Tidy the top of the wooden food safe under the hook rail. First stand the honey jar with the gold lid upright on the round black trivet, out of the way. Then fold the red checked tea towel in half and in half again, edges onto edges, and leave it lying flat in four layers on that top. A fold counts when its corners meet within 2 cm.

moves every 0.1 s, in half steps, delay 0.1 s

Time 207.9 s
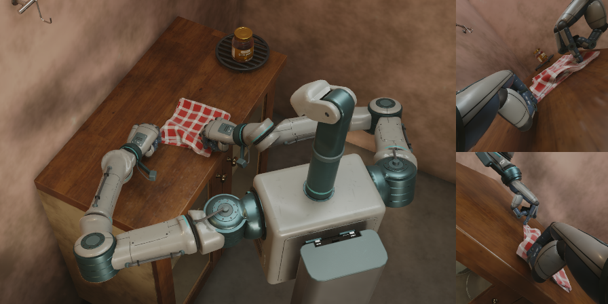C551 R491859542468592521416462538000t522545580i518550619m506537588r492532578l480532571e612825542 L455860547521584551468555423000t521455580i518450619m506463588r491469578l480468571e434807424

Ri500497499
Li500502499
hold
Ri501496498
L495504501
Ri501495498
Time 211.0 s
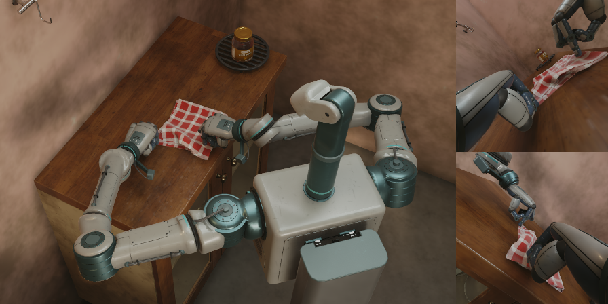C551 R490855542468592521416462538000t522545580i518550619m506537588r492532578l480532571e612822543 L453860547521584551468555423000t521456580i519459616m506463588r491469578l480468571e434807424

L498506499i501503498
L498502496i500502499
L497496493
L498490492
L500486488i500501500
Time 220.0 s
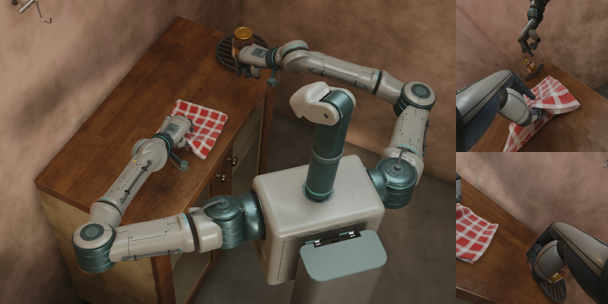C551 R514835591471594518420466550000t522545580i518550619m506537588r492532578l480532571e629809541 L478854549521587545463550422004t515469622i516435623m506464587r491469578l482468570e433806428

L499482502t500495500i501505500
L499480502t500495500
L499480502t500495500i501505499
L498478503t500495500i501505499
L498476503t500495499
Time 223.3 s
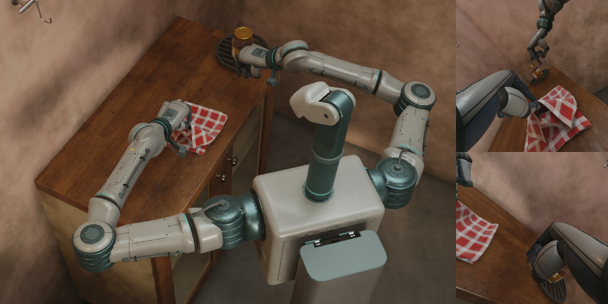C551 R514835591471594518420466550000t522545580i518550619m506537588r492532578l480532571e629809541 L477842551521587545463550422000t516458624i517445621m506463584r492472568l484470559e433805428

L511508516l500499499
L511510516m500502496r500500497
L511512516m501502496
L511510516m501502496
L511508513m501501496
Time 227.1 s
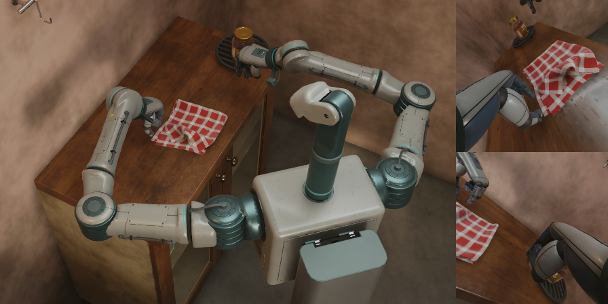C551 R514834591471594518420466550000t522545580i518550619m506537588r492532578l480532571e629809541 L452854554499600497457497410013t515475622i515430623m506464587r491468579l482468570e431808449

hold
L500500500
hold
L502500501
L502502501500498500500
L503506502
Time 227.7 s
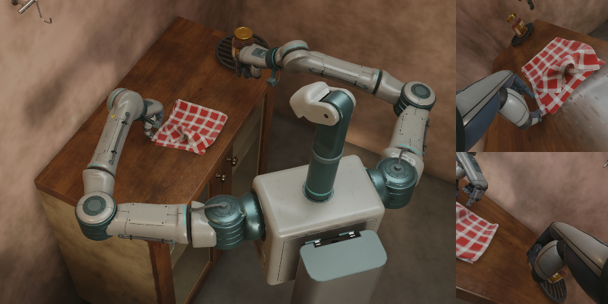C551 R514835591471594518420466550000t522545580i518550619m506537588r492532578l480532571e629809541 L452855554499600496457496410013t515475622i515430623m506464587r491468579l482468570e431808449

L503506502500498500500
L504508500500498500500
L503508499500498500500
L500508500500498500500
L500508500
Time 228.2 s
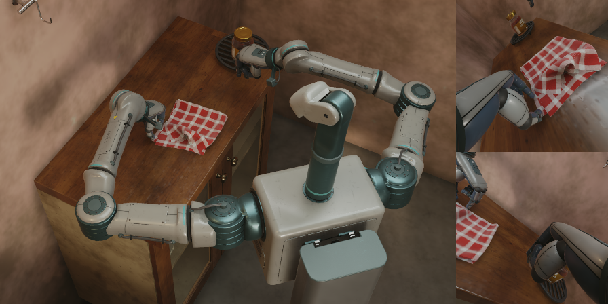C551 R514835591471594518420466550000t522545580i518550619m506537588r492532578l480532571e629809541 L453857554499600496459496409013t515475622i515430623m506464587r491468579l482468570e431808449

L500508500
L500506500
L500504500
Lt500499500i500499500
Lt500493499i500504500m500501498r500501498l500500499
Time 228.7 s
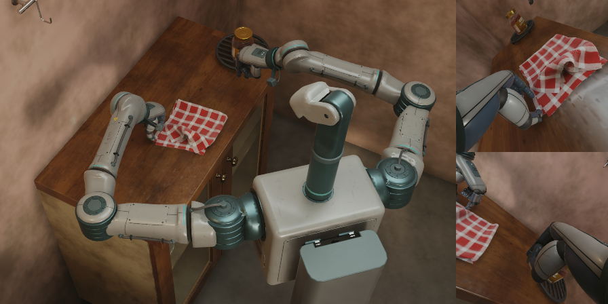C551 R514835591471594518420466550000t522545580i518550619m506537588r492532578l480532571e629809541 L453858554499600497460496409013t515475622i515430623m506464587r491468579l482468570e431808449

Lt501488497i501510499m500502496r500501496l501501496
Lt501486496i502513497m500502496
Lt501492498i501508498m500502496r500501496l502501496
Lt500499501i500501500m500502496r500501496l501500496
Lt499513503i498488502m500499503r500499503l499500502
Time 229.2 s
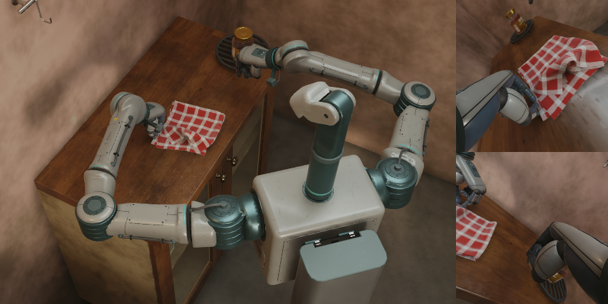C551 R514835591471594518420466550000t522545580i518550619m506537588r492532578l480532571e629809541 L453859554499600496460496409000t516461619i517442621m506466582r492470574l483469565e431808449

Lt499513503i498487502m500497505r500499503l499499503
Li498488502
Li499492501r500500502l500499504
Li500494500
Li500496500
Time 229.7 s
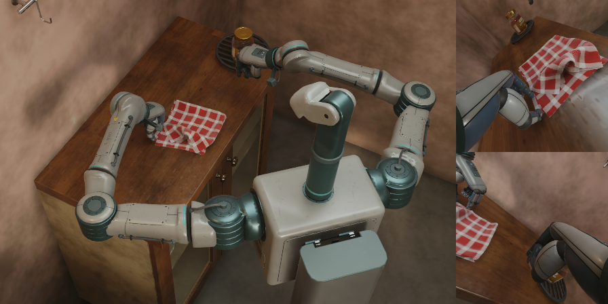C551 R514835591471594518420466550000t522545580i518550619m506537588r492532578l480532571e629809541 L453858554499600497460496409013t515474622i515428623m506464586r492469578l482468569e431808449

Li500498500
Lt500498500i500501500
Lt500495500i501509499
R500500500
Lt500496500
Lt500496500i500502500
Lt500496500
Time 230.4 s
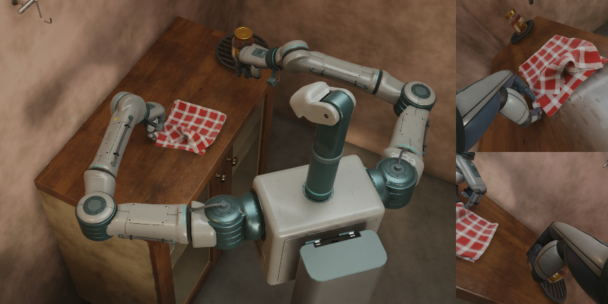C551 R515835591471594518420466550000t522545580i518550619m506537588r492532578l480532571e629809541 L453858554499600497460496409006t515470622i516435622m506464586r492469579l482468570e431808449

Lt500496500
Lt500496500i500503500
Lt500496500i501504499
Lt500496500i501505499
Lt499496500i500502500
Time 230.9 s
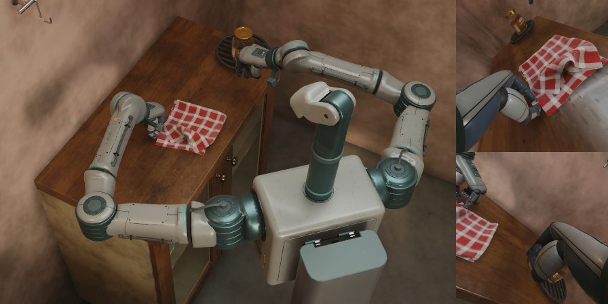C551 R515834591471594518420466550000t522545580i518550619m506537588r492532578l480532571e629809541 L453858554499600496460496409000t515464622i516437622m506464586r492469579l482468570e431808449

Lt499496500i499497501
Lt499496500i499497501
Lt500495500i501503500
Li501504499
Lt500494499i501505499
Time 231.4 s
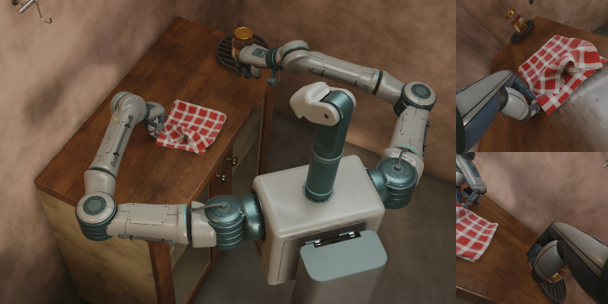C551 R515834591471594518420466550000t522545580i518550619m506537588r492532578l480532571e629809541 L453858554499600496460496409000t515461623i516438622m506463587r492469579l482468570e431808449

Lt500493499i500505499
hold
Lt500493499
Li501504499
Li501504499
L500506500t500496498i501504499
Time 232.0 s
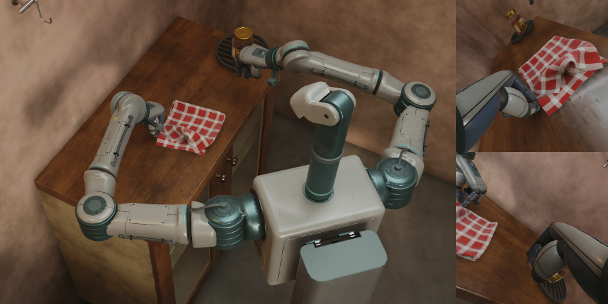C551 R515834591471594518420466550000t522545580i518550619m506537588r492532578l480532571e629809541 L453858554499600497460496409000t515460624i517445621m506462587r492469579l482468570e431808449

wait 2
Lt499496498i500504499
Lt500495498i500501500
Lt501488495i501508497m500502498r500500498l500500499
Lt502480491i503515494m500502496r500501496l501501497
Lt503474487i504521491l501501496
Lm500502496r500501496l502501496
Lm500502496r500501496l502500496
L497500501i504521491m501502496r500501496l501500496
L496494500m501502496r500501496l501501496
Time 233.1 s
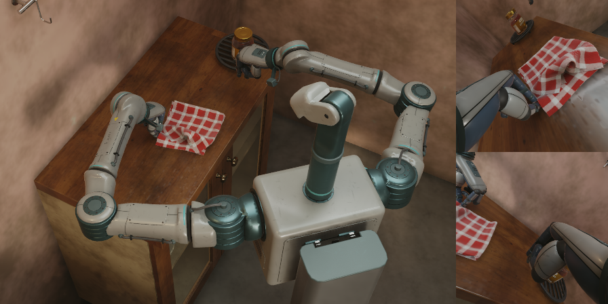C551 R515834591471594518420466550000t522545580i518550619m506537588r492532578l480532571e629809541 L453858554499600496460496409000t515459623i517446621m506464584r492470574l484469565e431808449

L496486500m501502496r500501496l500501496
L497480498503500499500t503474487m500502496r500501496
L498478496505500499500r500501496l500500498
L498478496505500499500m500502496r500501496l500499498
L497480498504500498500r500500496
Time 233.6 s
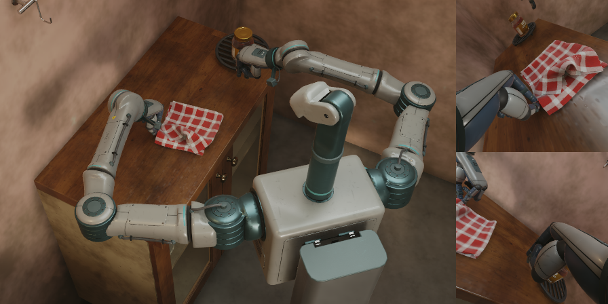C551 R515835591471594518420466550000t522545580i518550619m506537588r492532578l480532571e629809541 L452854554499600498460498409000t515460623i517446620m506464583r492472568l484470559e431807448

L495480497505500496500m500502496l500499499
L495482497
L498484496504500498500m501501496r500499498
L501492498503500499500m501501496r500499498
Lm501501496r500499498
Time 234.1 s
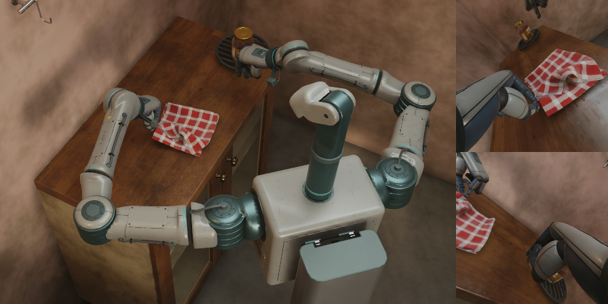C551 R514835591471594518420466550000t522545580i518550619m506537588r492532578l480532571e629809541 L452849553502600502460503409000t515460623i517446621m506465581r492472565l483469557e431806445

Lm500501496
L500500500m500501496
Lm500501496
L498498499m500501496
R500500500499498502500 L495490497503500499500m500501496
R502498501501496503500 L490482497505500499500m500501496
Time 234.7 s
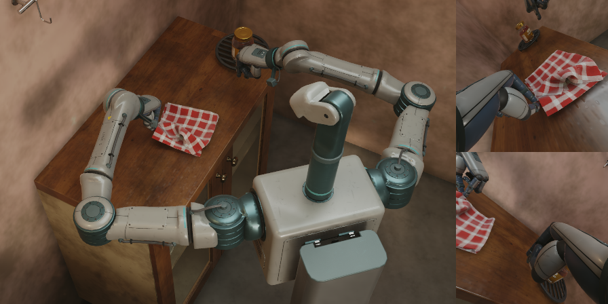C551 R514835591471594518420466550000t522545580i518550619m506537588r492532578l480532571e629809541 L452849553501600503460503409000t515460623i517446621m507465576r492471564l483469556e431806445

R503496499502494504500 L489476496m500501496
R503498499502492504500 L488472493504498498500
R503498499501492503500 L488470493507498497500m501501497
R503498499501492503500 L487468495507500497500
R503498499502490504500 L489468496507500497500
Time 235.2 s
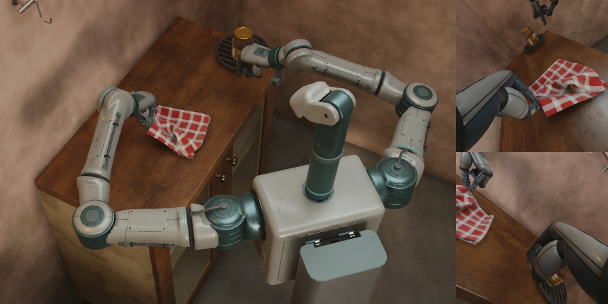C551 R515834591467593517419463545000t522545580i518550619m506537588r492532578l480532571e631809541 L449842552503600508461508408000t515460623i517446621m507467571r492471564l483469556e431805441

R503498499501490505500 L489466496507500497500m500501499
R504496498501490505500 L491462495507500497500
R504496498501490505500 L491458495505498499500
R502498497501490505500 L492456498504498498500
R501500494502490504500 L493456500504500498500
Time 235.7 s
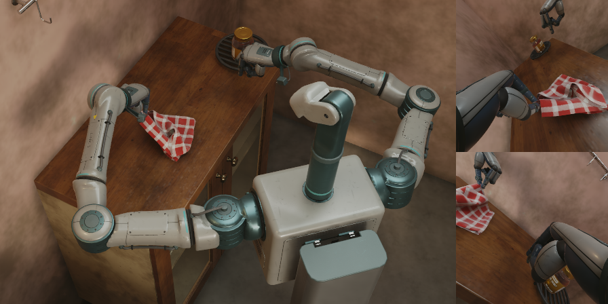C551 R516833590462591516417459536000t522545580i518550619m506537588r492532578l480532571e633811540 L446832551505599514461515409000t515460623i517446621m507467571r492471564l483469556e431804439

R503498495502490504500 L493454500507500497500
R503498495501490505500 L494452499507500497500
R503498495501488505500 L494450499507500497500
R503498495501488505500 L495450501505498499500
R503498495501490505500 L496450502505498499500
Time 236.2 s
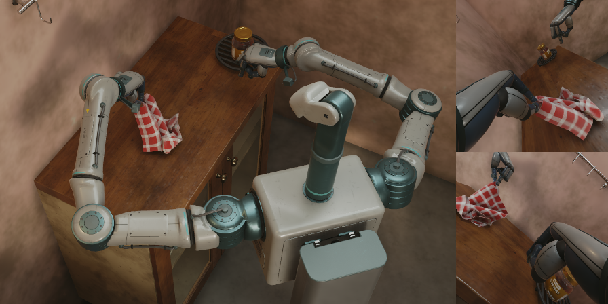C551 R516832589456589513415454527000t522545580i518550619m506537588r492532578l480532571e634813539 L444819551508598519462521410000t515460623i517446621m507467571r492471564l483469556e431803439

R504500493501490505500 L497450501507500497500
R502498492501488505500 L498448499507500497500
R501500494500488504500 L499448497504500498500
R501502494500488504500 L502448497504500498500
R501502494500488504500 L504450498505500499500
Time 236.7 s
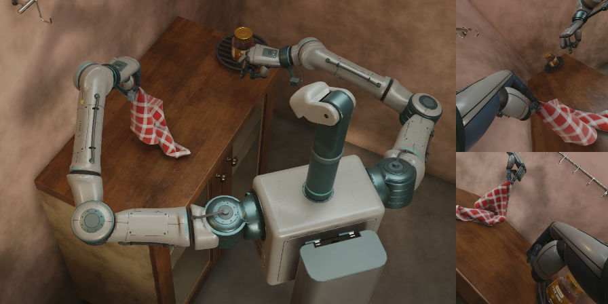C551 R517832587451586510415450517000t522545580i518550619m506537588r492532578l480532571e635817538 L444805551510597524463526411000t515460623i517446621m507467571r492471564l483469556e431801441

R501500494501488505500 L507448497505498499500e499498513
R500500493501488505500 L508448495504500498500
R499500495499488506500 L509450493504500498500
R499502495500488504500 L509450493
R500500493501488505500 L510452495503500499500
